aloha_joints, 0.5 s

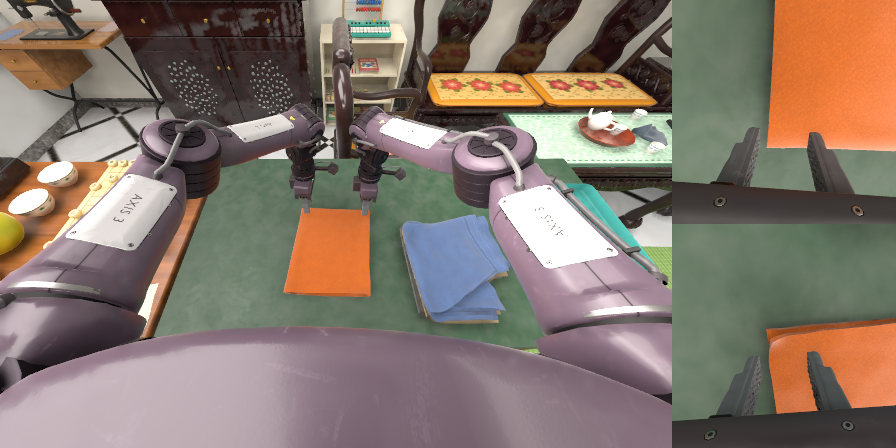R joints 85 1 -116 41 -74 22 44, 579 -76 808, -14 1 -99, -99 2 14, 41. L joints 86 6 -115 43 -75 19 38, 582 115 807, -14 1 -99, -99 3 14, 43. Torso joints 714. Base. Head 2 58. Camera 127 3 1411, 53 2 -85, 4 -100 0
[1.492, 0.096, -2.002, 0.753, -1.313, 0.339, 0.658, 0.39, 1.492, 0.009, -2.023, 0.710, -1.298, 0.381, 0.761, 0.37, 0.714, 0.000, 0.000, 0.000, 0.037, 1.004]

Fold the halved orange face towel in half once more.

[1.492, 0.095, -2.000, 0.757, -1.313, 0.337, 0.662, 0.39, 1.494, 0.025, -2.016, 0.733, -1.297, 0.371, 0.766, 0.37, 0.714, 0.000, 0.000, 0.000, 0.038, 1.004]
